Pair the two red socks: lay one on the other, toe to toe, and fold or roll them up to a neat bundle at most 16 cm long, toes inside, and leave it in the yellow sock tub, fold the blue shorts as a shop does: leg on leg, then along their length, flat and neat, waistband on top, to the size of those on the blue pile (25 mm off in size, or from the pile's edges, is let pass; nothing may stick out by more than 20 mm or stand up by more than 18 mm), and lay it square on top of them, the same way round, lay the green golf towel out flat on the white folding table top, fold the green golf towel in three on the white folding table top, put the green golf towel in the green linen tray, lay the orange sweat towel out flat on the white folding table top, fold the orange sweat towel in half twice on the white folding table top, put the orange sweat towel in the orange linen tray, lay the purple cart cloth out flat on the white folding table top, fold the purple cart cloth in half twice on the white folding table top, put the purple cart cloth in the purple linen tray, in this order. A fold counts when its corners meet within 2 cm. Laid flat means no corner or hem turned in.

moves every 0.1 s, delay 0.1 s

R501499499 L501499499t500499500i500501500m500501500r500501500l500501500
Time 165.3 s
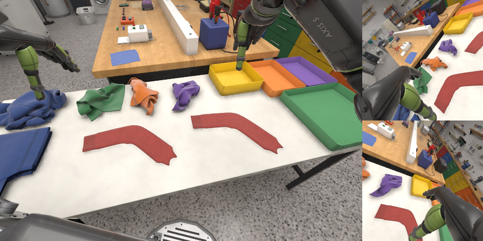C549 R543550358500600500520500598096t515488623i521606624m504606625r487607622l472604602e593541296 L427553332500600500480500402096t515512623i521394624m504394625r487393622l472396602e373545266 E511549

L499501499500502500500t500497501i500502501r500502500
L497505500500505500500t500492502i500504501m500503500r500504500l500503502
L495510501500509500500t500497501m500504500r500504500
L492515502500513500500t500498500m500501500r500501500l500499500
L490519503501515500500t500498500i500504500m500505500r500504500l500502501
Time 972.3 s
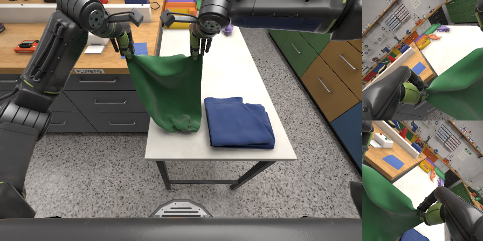C555 R514572374499599513491486599003t515535626i521551626m504554627r487548622l472549610e585519306 L458572374501599514493514401000t516463625i522448626m504450626r488453622l472451610e409572302 E500555

R499467491503500500500e501486493 L498466491503501499500
R499466491504500500500e501486493 L499465491503501499500
R499464491504500501500e501486492 L499464491504501500500
R500463490504500501500e501486491 L499465491504501500500
R500463491504500500500e500486492 L499467491504500500500
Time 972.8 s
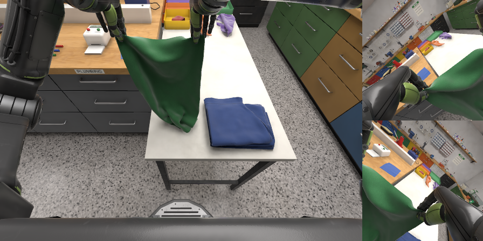C555 R513554370498598520492480598003t515535626i521551626m504554627r487548622l472549610e586511302 L457553370502598520492520402000t516463625i522448626m504450626r488453622l472451610e409563304 E500555

R500466492504500500500e499488493 L499469492504500500500
R500472493504500500500e499490494 L500474493503500500500
R500480495 L500481495502500500500
R500485497501500500500 L501487496502500500500
R500492498501500500500 L501494498
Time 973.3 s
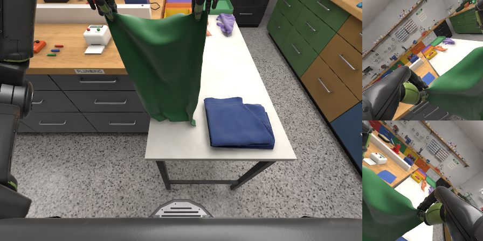C555 R513538367498596527492473596003t515535626i521551626m504554627r487548622l472549610e586505298 L456539367502597526492526404000t516463625i522448626m504450626r488453622l472451610e409555306 E500555

hold
hold
hold
hold
hold
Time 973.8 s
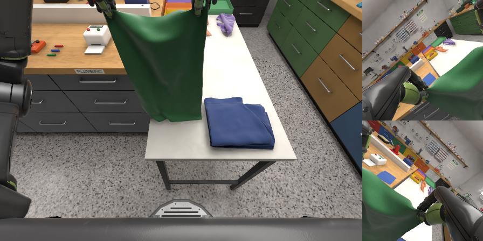C555 R513536367498596527492473596003t515535626i521551626m504554627r487548622l472549610e586504297 L456538367502596527492527404000t516463625i522448626m504450626r488453622l472451610e409555306 E500555

L502498498
hold
hold
hold
hold
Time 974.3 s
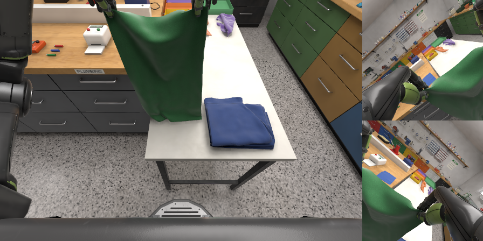C555 R513536367498596527492473596003t515535626i521551626m504554627r487548622l472549610e586504297 L456537367502596527492527404000t516463625i522448626m504450626r488453622l472451610e410555306 E500555

hold
hold
hold
hold
hold
